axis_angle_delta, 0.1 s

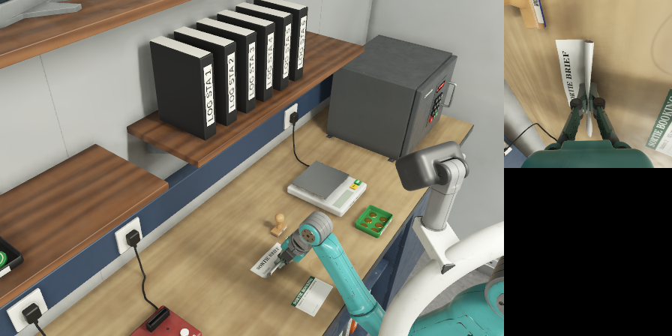R 733 413 917, 32 32 -89, -63 -63 -45, 2. Camera -235 647 2029, 79 -12 -60, -14 -99 1

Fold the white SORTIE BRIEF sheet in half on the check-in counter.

position: 0.4 0.5 0.4; rotation: 0.76 -0.65 0.01 0.8; gripper: 2.0
